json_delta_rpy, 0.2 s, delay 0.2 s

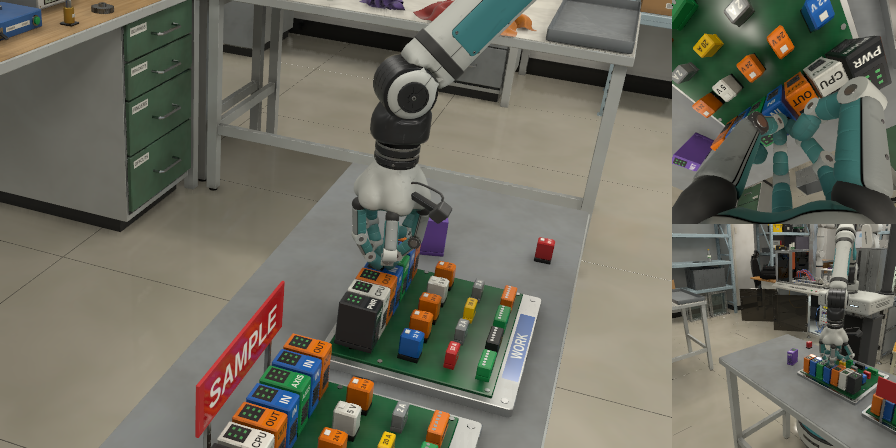R 538 282 87, 0 0 -100, 100 0 0, 1, tips 0 -7 147, 26 -9 109, 5 6 147, -10 4 146, -25 -8 108. Base. Camera 300 1332 685, 25 -85 -46, -94 -32 8

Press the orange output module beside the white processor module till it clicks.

{"arm": {"position": {"x": -0.5, "y": 16.0, "z": 2.7}, "grip": 0.00}}
